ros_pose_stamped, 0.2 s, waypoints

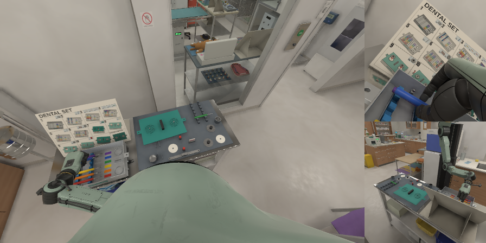R 425 535 928, 34 5 -94, 93 11 35, 1, tips 20 42 149, 22 70 150, 8 54 76, -13 52 67. Base. Camera 101 -7 1699, 57 -6 -82, -11 -99 0
pose: {position: {x: 0.4248, y: 0.5351, z: 0.9282}, orientation: {x: 0.651, y: 0.738, z: 0.136, w: 0.113}}
gripper: {position: 0.0006}
thumb: {thumb_x: 0.0200, thumb_y: 0.0423, thumb_z: 0.1486}
index: {index_x: 0.0223, index_y: 0.0700, index_z: 0.1502}
middle: {middle_x: 0.0083, middle_y: 0.0541, middle_z: 0.0760}
ring: {ring_x: -0.0133, ring_y: 0.0519, ring_z: 0.0673}
base: {forward: 0.0000, left: 0.0000, turn_left: 0.000}

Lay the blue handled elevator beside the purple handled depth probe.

pose: {position: {x: 0.4302, y: 0.5389, z: 0.9100}, orientation: {x: 0.650, y: 0.739, z: 0.137, w: 0.109}}
gripper: {position: 0.0000}
thumb: {thumb_x: 0.0206, thumb_y: 0.0521, thumb_z: 0.1453}
index: {index_x: 0.0234, index_y: 0.0612, index_z: 0.1475}
middle: {middle_x: 0.0083, middle_y: 0.0542, middle_z: 0.0759}
ring: {ring_x: -0.0133, ring_y: 0.0520, ring_z: 0.0673}
